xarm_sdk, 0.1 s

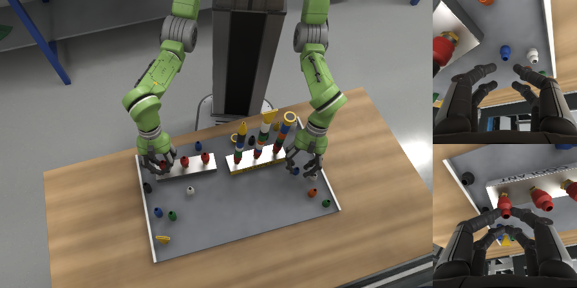R 551 -242 103, 27 10 -96, -13 99 6, 11, tips 18 -12 145, 18 16 147, -18 5 146, -18 -4 146. L 508 188 77, 40 -9 -91, 22 98 0, 28, tips 18 21 147, 18 -22 146, -18 -22 147, -18 21 147. Base. Camera 902 -55 992, -45 -3 -89, -8 100 1
right.set_servo_cartesian([550.8, -241.7, 102.9, 176.2, 16.2, -173.8])
right.set_gripper_position(77)
right.move_thumb(18.3, -11.7, 144.6)
right.move_index(18.4, 15.8, 146.7)
right.move_middle(-18.4, 4.5, 145.7)
right.move_ring(-18.4, -4.4, 145.6)
left.set_servo_cartesian([507.9, 187.9, 76.5, -180.0, 24.2, 167.6])
left.set_gripper_position(186)
left.move_thumb(17.9, 21.3, 146.7)
left.move_index(18.4, -22.2, 146.4)
left.move_middle(-18.4, -21.5, 146.8)
left.move_ring(-18.4, 21.5, 146.8)
base.move(0.0, 0.0, 0.0)

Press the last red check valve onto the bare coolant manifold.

right.set_servo_cartesian([550.2, -241.6, 99.8, 176.3, 16.0, -173.8])
right.set_gripper_position(0)
right.move_thumb(18.3, 2.3, 137.1)
right.move_index(18.4, -10.8, 131.2)
right.move_middle(-18.4, -15.5, 130.2)
right.move_ring(-18.4, 15.1, 130.2)
left.set_servo_cartesian([509.4, 187.2, 67.3, -180.0, 24.1, 167.6])
left.set_gripper_position(187)
left.move_index(18.4, -21.8, 146.4)
left.move_middle(-18.4, -21.4, 146.0)
left.move_ring(-18.4, 21.4, 146.0)
base.move(0.0, 0.1, 0.0)
